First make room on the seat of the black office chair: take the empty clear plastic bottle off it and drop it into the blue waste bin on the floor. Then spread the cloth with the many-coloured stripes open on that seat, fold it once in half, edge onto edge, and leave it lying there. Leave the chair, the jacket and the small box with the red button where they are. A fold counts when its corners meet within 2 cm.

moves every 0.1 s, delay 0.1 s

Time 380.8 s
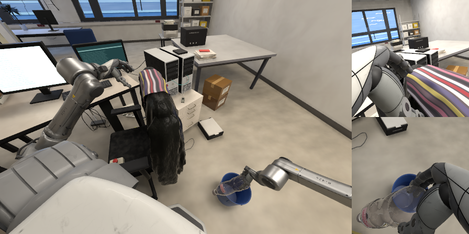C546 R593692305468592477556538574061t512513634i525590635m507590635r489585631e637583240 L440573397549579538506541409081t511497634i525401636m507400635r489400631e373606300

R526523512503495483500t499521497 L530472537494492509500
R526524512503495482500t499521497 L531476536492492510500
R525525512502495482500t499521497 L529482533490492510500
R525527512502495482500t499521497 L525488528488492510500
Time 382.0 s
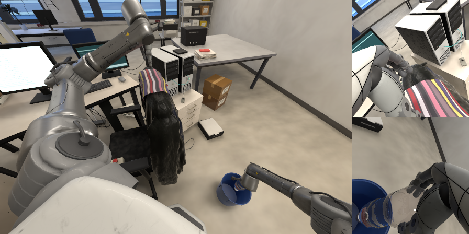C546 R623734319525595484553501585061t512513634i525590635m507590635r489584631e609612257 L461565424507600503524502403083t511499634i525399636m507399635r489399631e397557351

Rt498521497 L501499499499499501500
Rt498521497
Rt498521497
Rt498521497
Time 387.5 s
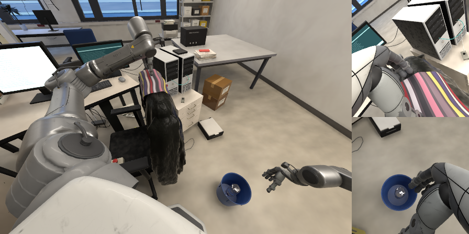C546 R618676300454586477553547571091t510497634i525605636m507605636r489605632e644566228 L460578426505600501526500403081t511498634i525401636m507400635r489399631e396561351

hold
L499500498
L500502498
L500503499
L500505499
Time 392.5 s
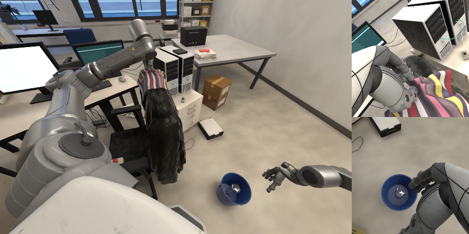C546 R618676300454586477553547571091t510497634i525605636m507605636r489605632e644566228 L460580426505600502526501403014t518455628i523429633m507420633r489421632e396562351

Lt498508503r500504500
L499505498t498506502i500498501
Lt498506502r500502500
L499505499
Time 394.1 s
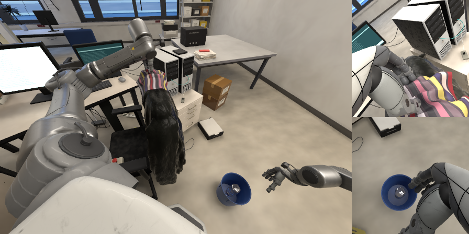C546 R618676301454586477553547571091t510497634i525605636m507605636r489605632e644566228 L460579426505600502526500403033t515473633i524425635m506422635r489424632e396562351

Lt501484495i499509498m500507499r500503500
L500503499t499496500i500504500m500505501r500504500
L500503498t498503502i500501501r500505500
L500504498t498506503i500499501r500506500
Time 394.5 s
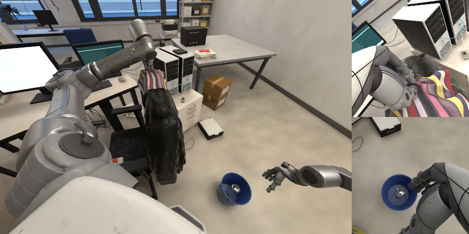C546 R618676300454586477553547571091t510497634i525605636m507605636r489605632e644566228 L460580426505600502526501403003t519452628i524435633m506430633r489427631e396562351

Lt498507503m500501502r500505500
Lt498508503i501497501
Lt498508503
L499505499t498508503m500498502
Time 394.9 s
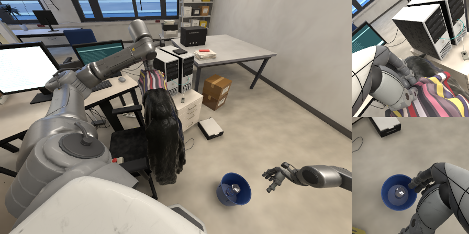C546 R618676300454586477553547571091t510497634i525605636m507605636r489605632e644566228 L460580426505600502525501403006t518456631i524434634m506432633r489434632e396562351

Lt498510503i500497501r500497500
Lt497513503i500496501m500495502r500495500
Lt497514503i500496501r500494500
Lt497516503i500496501m501494502
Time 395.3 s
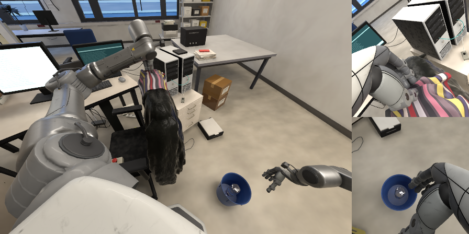C546 R618676301454586477553547571091t510497634i525605636m507605636r489605632e644566228 L460580426505600502526501403008t518457631i525432635m506433634r489432632e396562351

Lt497517503i501496501
L500505498t498508502i500499500m500498501r500503500
Lt499501501i500502500m500500501r500507500
Lt500494499i499506499m500502500
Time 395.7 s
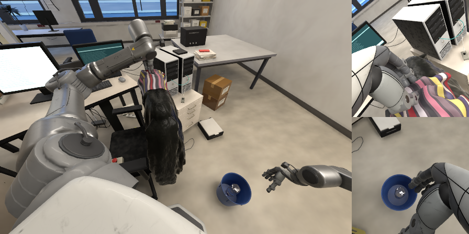C546 R618676301454586477553547571091t510497634i525605636m507605636r489605632e644566228 L460580426505600502526501403017t517463632i525429635m507430634r489428632e396562351

L499505499t500488497i499509498m500504499
Lt501482493i499511496m500506498
L499504500t501482493i499509496m500506498r500501500
Lt500486494i499508497
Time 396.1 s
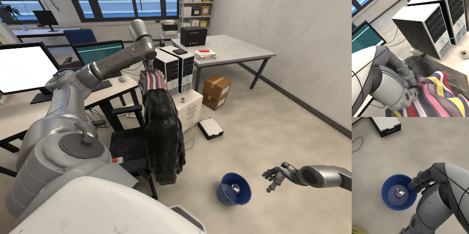C546 R618676301454586477553547571091t510497634i525605636m507605636r489605632e644566228 L460580426505600502526500403001t518453630i524438633m507434633r489434632e396562351

L500503499t500487495r500501500
Lt500487494i499509497m499504499
L500504499t500486494i499510497m499505499r500502500
Lt500486494
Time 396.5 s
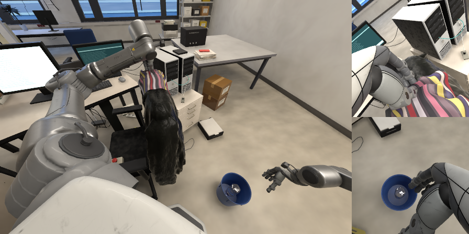C546 R618676301454586477553547571091t510497634i525605636m507605636r489605632e644566228 L460580426505600502526501403000t519452630i524437633m507435633r489435631e396562351

Lt501486494m500505499
Lt501485494i499511496m500506499r500501500
Lt501485493
Lt501485493r500501500
Lt501484493i499512496r500501500
Lt501484493
Lt501484493m500506499r500501500
Lt500488495i498510497m500505499r500502500
Lt500491497i499508498
Lt500493498i499507498m500504500
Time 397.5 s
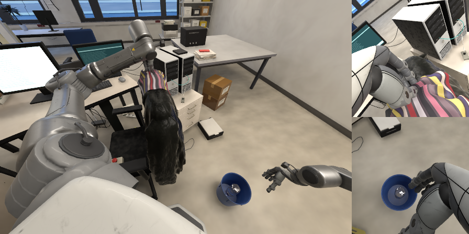C546 R618676301454586477553547571091t510497634i525605636m507605636r489605632e644566228 L460580426505600502526501403000t518452631i524438635m506436634r489439632e396562351

Lt500494498i499506498m500503500
Lt500495498r500501500
Lt500495498i500505498
Lt499496499
Lt499496499
Lt499497499m500502500
Lt499497499i499505499
L500499499t499497499
L500488499t499497500
L498473498t500496499
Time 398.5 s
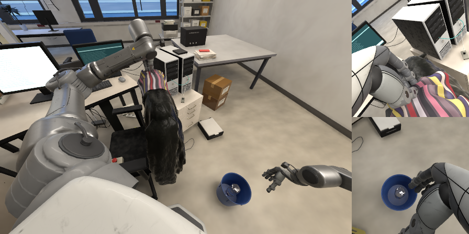C546 R618676300454586477553547571091t510497634i525605636m507605636r489605632e644566228 L460579426505600501526500403000t518454632i524438635m506436635r489440632e396562351

L495460496t500495499m500503499r500501500
L487459491500502500500t500495498i499505498r500502500
L475467484499503501500t500495498m500504499
L464480479499504501500t500495498
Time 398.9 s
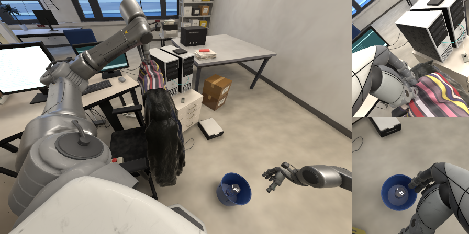C546 R618676300454586477553547571091t510497634i525605636m507605636r489605632e644566228 L455564424505600501524500403000t518453632i524438635m506437635r489442632e396555351

L459493477499505501500t500495498
L458502476499505502500t500495498
L460506476499504502500t500495498e467495465
L461508477499505501500t500495499e475516472
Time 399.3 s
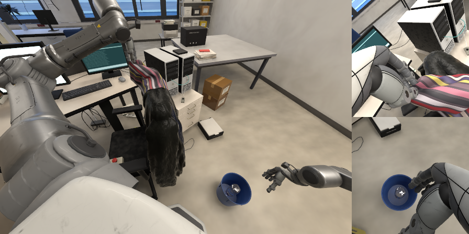C546 R618675300454586477553547571091t510497634i525605636m507605636r489605632e644566228 L441561415503600500518500402000t518454632i524438635m506437635r489442632e380547337

Re499503501 L460513478499505501500t500495499e480536477
L459516478499505502500t500495498
L458519479499505502500t500494498
L460523480499505501500t500494498
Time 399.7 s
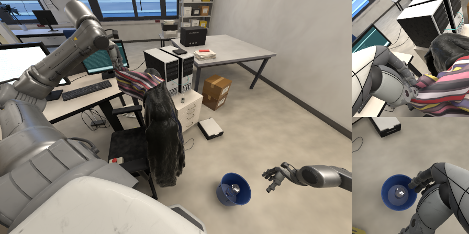C546 R618676301454586477553547571091t510497634i525605636m507605636r489605632e644567228 L421568405501600500509500400000t518454633i524438635m506438635r489442632e370561325

L461525481499506501500t500494498
L462526483499506501500t500494498
L462528484499505501500t500494498
L464528484499505501500t500494498
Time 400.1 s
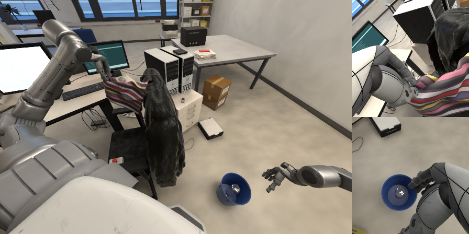C546 R618676301454586477553547571091t510497634i525605636m507605636r489605632e644567228 L406577398501600500501500400000t518454633i524438635m506438635r489442632e366579313

L467525485499505501500t500494498
L471521486499505500500t500494498
L477516489500504500500t500494498
L486510493t500494498
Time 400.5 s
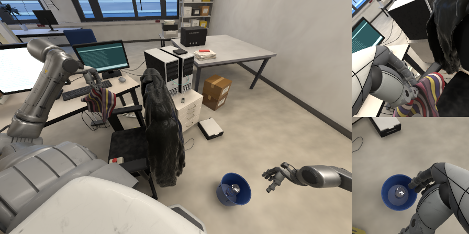C546 R618676301454586477553547571091t510497634i525605636m507605636r489605632e644567228 L390589392501600499492499400000t518454633i524438635m506438635r489442632e364590301

L494504496t500494498
L499500498t500494498
Lt500494498
Lt500494498
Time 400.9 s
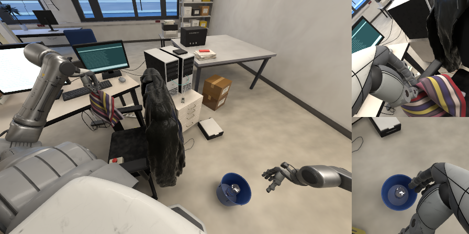C546 R618676301454586477553547571091t510497634i525605636m507605636r489605632e644567228 L387591391501600499491499400000t518454633i524438635m506438635r489442632e364593298

Lt500494498
Lt500494498
Lt500494498
Lt500494498
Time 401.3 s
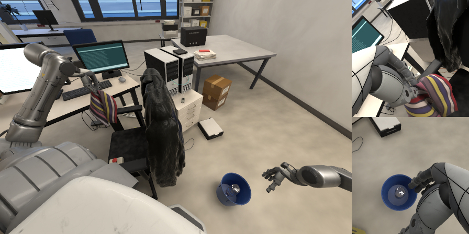C546 R618676301454586477553547571091t510497634i525605636m507605636r489605632e644567228 L387591391500600499491499400000t518454633i524438635m506438635r489442632e364593298

L501499499500501500500t500494498
Lt500494498
Lt500494498
Lt500494498
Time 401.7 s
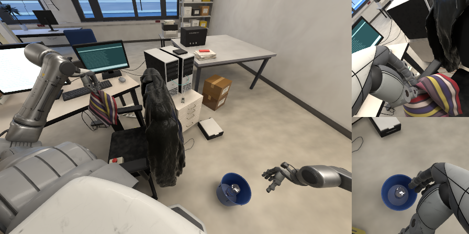C546 R618676301454586477553547571091t510497634i525605636m507605636r489605632e644567228 L387592391500600499491499400000t518454633i524438635m506438635r489442632e364592298

Lt500494498
Lt500494498
Lt500494498
Lt500494498
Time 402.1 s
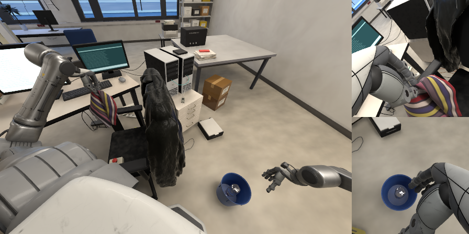C546 R618676301454586477553547571091t510497634i525605636m507605636r489605632e644567228 L387592391500600499491499400000t518454633i524438635m506438635r489442632e364592298

Lt500494498
Lt500494498
Lt500494498
Lt500494498
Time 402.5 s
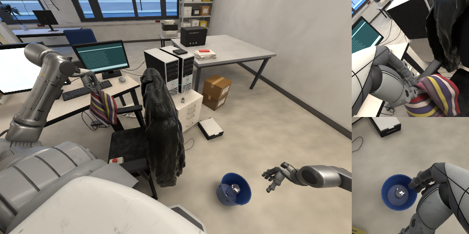C546 R618676301454586477553547571091t510497634i525605636m507605636r489605632e644567228 L387592391500600499491499400000t518454633i524438635m506438635r489442632e364592298

Lt500494498
Lt500494498
Lt500494498
Lt500494498
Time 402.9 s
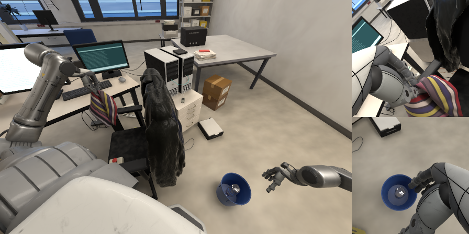C546 R618676301454586477553547571091t510497634i525605636m507605636r489605632e644567228 L387592391500600499491499400000t518454633i524438635m506438635r489442632e364592298

Lt500494498
Lt500494498
Lt500494498
Lt500494498
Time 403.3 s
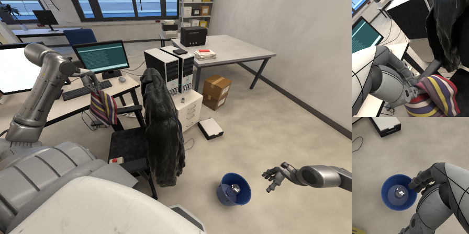C546 R618676301454586477553547571091t510497634i525605636m507605636r489605632e644567228 L387592391500600499491499400000t518454633i524438635m506438635r489442632e364592298

Lt500494498
Lt500494498
Lt500494498
Lt500494498
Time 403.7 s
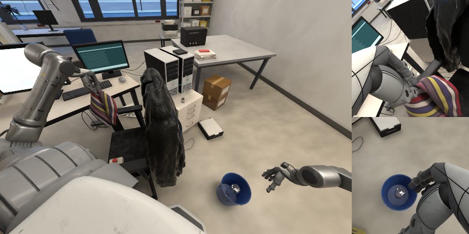C546 R618676301454586477553547571091t510497634i525605636m507605636r489605632e644567228 L387592391500600499491499400000t518454633i524438635m506438635r489442632e364592298

Lt500494498
Lt500494498
Lt500494498
Lt500494498
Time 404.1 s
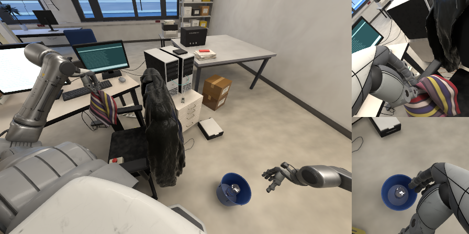C546 R618676301454586477553547571091t510497634i525605636m507605636r489605632e644567228 L387592391500600499491499400000t518454633i524438635m506438635r489442632e364592298

Lt500494498
Lt500494498
Lt500494498
Lt500494498
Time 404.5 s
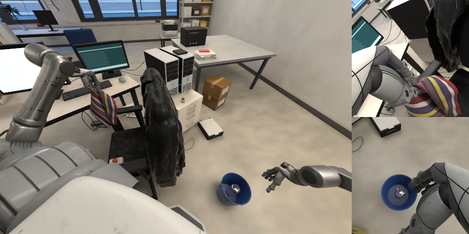C546 R618676301454586477553547571091t510497634i525605636m507605636r489605632e644567228 L387592391500600499491499400000t518454633i524438635m506438635r489442632e364592298

Lt500494498
Lt500494498
Lt500494498
Lt500494498
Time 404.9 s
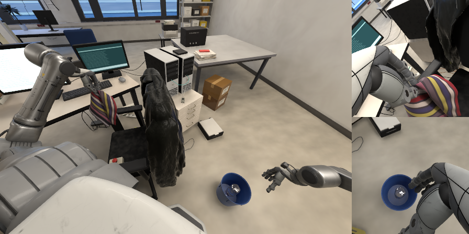C546 R618676301454586477553547571091t510497634i525605636m507605636r489605632e644567228 L387592391500600499491499400000t518454633i524438635m506438635r489442632e364592298

Lt500494498
Lt500494498
Lt500494498
Lt500494498
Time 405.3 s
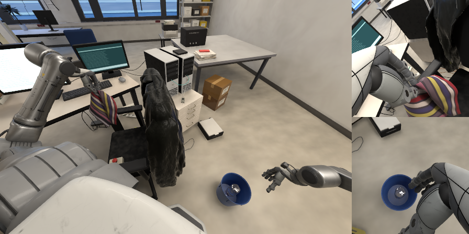C546 R618676301454586477553547571091t510497634i525605636m507605636r489605632e644567228 L387592391500600499491499400000t518454633i524438635m506438635r489442632e364592298

Lt500494498
Lt500494498
Lt500494498
Lt500494498
Lt500494498
Lt500494498
Lt500494498
Lt500494498
Lt500494498
Lt500494498
Lt500494498
R500500499e500500502 L500499498t500494498e499500501
R500503499e500503502 L500502498t500494498e499504501
R500508499e500509501 L500507499t500494498e500508502
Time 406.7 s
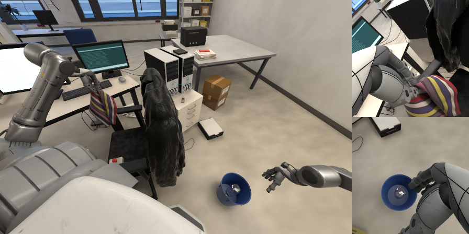C546 R618676301454586477553547571091t510497634i525605636m507605636r489605632e644566228 L387591391500600499491499400000t518454633i524438635m506438635r489442632e364592298

R500512499e500515501 L500512499t500494498e500513502
R500517499e500519500 L500517499t500494498e500518501
R500522499e499523501 L500521498t500494498e501521500
R500524500e499524502 L500523498t500494498e501522499
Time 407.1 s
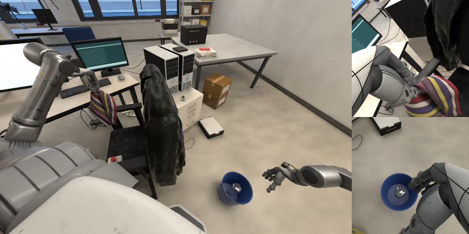C546 R618676301454586477553547571091t510497634i525605636m507605636r489605632e644565228 L387591391500600499491499400000t518454633i524438635m506438635r489442632e364591298

R500523499e499524502 L500523499t500494498e501522500
R500521499e500522501 L500520499t500494498e500520501
R500521499e500522501 L501520498t500494498e500520501
R500521499e500523501 L501521498t500494498e500521501
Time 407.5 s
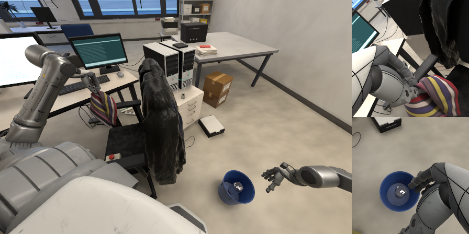C546 R618677301454586477553547571091t510497634i525605636m507605636r489605632e644567229 L387593391500600499491499400000t518454633i524438635m506438635r489442632e364593298

R500521499e500523500 L500520499t500494498e500521501
R500521499e500523501 L500520499t500494498e500521501
R500521499e500522501 L500520499t500494498e501521501
R500519499e500521501 L500519498t500494498e501520501
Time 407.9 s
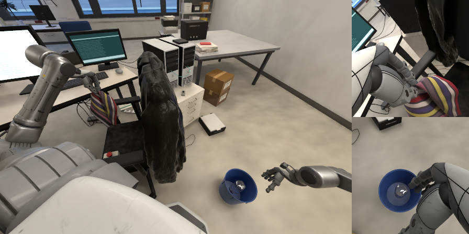C546 R618677301454586477553547571091t510497634i525605636m507605636r489605632e644567229 L387593391500600499491499400000t518454633i524438635m506438635r489442632e364593298

R500518499e500520500 L500517498t500494498e500519501
R500519499e500521501 L500518499t500494498e500519501
R500518499e500520501 L500518499t500494498e500519502
R500520499e500522501 L501520499t500494498e500520501
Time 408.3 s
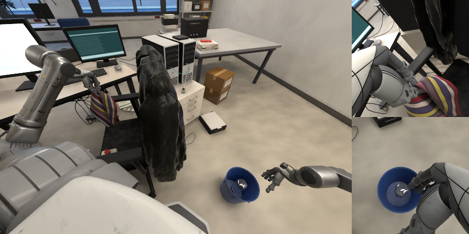C546 R618677301454586477553547571091t510497634i525605636m507605636r489605632e644567229 L387593391500600499491499400000t518454633i524438635m506438635r489442632e364593298

R500520500e500522501 L501519499t500494498e500520501
R500521499e500522501 L500519499t500494498e500521501
R500521499e500522501 L500520499t500494498e500522501
R500521499e500523500 L500521498t500494498e500522501
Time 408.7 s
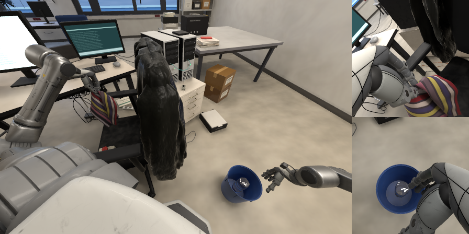C546 R618677301454586477553547571091t510497634i525605636m507605636r489605632e644566229 L387592391500600499491499400000t518454633i524438635m506438635r489442632e364591298

R500521500e500523500 L500521498t500494498e500522501
R500519499e500521500 L500518499t500494498e500520502
R500515499e501518499 L500514499t500494498e500517503
R501509499e500512499 L500508499t500494498e500511503
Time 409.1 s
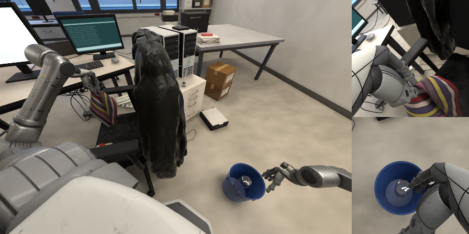C546 R618676301454586477553547571091t510497634i525605636m507605636r489605632e644566229 L387592391500600499491499400000t518454633i524438635m506438635r489442632e364591298

R500504500 L500503499t500494498e500505502
R500501500 Lt500494498
Lt500494498
Lt500494498
R500500499 Lt500494498
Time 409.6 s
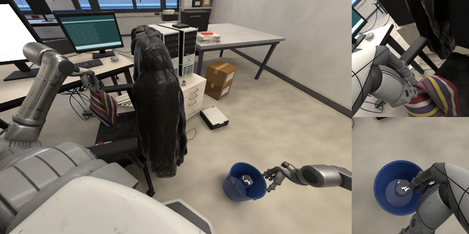C546 R618675301454586477553547571091t510497634i525605636m507605636r489605632e644566228 L387591391500600499491499400000t518454633i524438635m506438635r489442632e364592298

Lt500494498
Lt500494498
Lt500494498
Lt500494498
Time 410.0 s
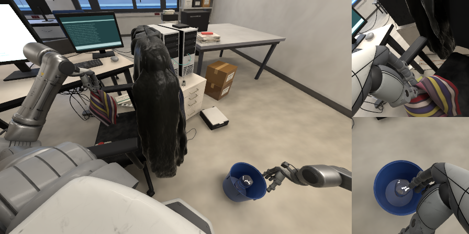C546 R618676301454586477553547571091t510497634i525605636m507605636r489605632e644566228 L387591391500600499491499400000t518454633i524438635m506438635r489442632e364592298

Lt500494498
L496500497500502500500t500494498
L488501493501506501500t500494498
L479502489501510501500t500494498
L472504486501513501500t500494498
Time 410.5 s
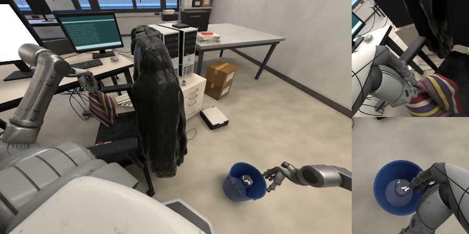C546 R618676301454586477553547571091t510497634i525605636m507605636r489605632e644566228 L384591390500600500486499401000t518454633i524438635m506438635r489442632e364592297

L468505485501515502500t500494498
L465505483501516502500t500494498
L464504483501517502500t500494498
L464504483501517502500t500494498
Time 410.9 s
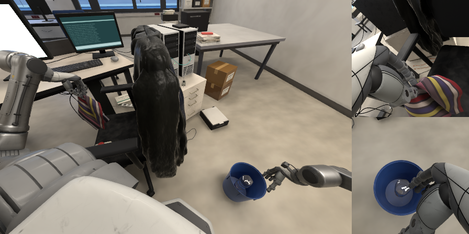C546 R618676301454586477553547571091t510497634i525605636m507605636r489605632e644566228 L370594384498600501465501406000t518454633i524438635m506438635r489442632e362593290

L464505483501517502500t500494498
L464506483501517502500t500494498
L466510483500517502500t500494498
L468516484500517502500t500494498
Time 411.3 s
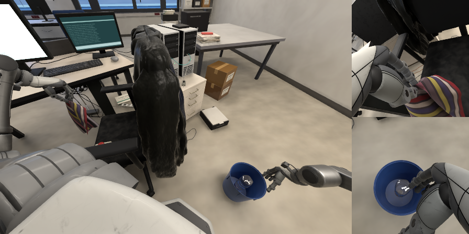C546 R618676301454586477553547571091t510497634i525605636m507605636r489605632e644566228 L354596377496600504441501419000t518454633i524438635m506438635r489442632e360591286

L473525485500516502500t500494498e496493493
L480535487500514501500t500494498e496495490
L489541490499511500500t500494498e500503493
L496544494499507500500t500494498e504511497
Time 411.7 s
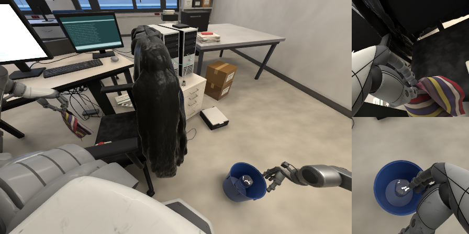C546 R618676301454586477553547571091t510497634i525605636m507605636r489605632e644566229 L342610370496600505422500437000t518454633i524438635m506438635r489442632e358588283

L501544496499505500500t500494498
L503545496499505500500t500494498
L504545497499505500500t500494498
L504545497498504499500t500494498
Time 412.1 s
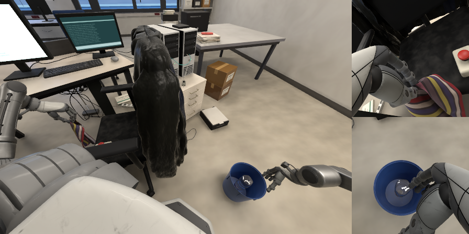C546 R618676301454586477553547571091t510497634i525605636m507605636r489605632e644566229 L342631369497600504417500445000t518454633i524438635m506438635r489442632e361595282

L504544497498504499500t500494498
L504544497499504499500t500494498
L504542497499504500500t500494498
L504540497499504500500t500494498
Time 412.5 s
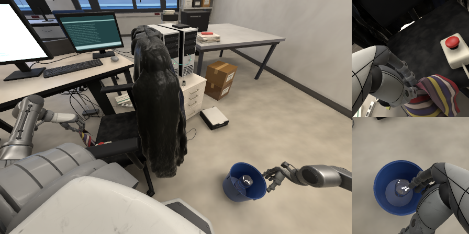C546 R618676301454586477553547571091t510497634i525605636m507605636r489605632e644566228 L344651368499600501413500450000t518454633i524438635m506438635r489442632e365601284

L503533497500503500500t500494498
L502525497500503500500t500494498
L501515498t500494498
Lt500494498
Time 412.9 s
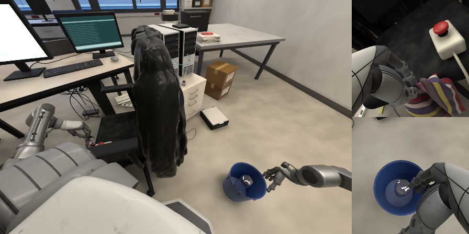C546 R618676301454586477553547571091t510497634i525605636m507605636r489605632e644566228 L345665367500600500411500455000t518454633i524438635m506438635r489442632e368606287

Lt500494498
Lt500494498
Lt500494498
Lt500494498
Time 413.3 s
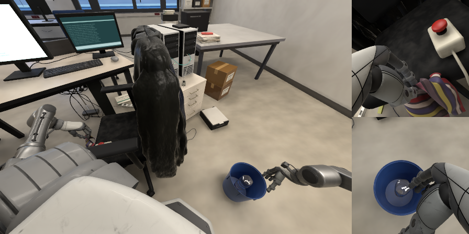C546 R618676301454586477553547571091t510497634i525605636m507605636r489605632e644566228 L345666367500600500411500455000t518454633i524438635m506438635r489442632e368606288

Lt500494498
L501499500t500494498
Lt500494498
L500499500t500494498
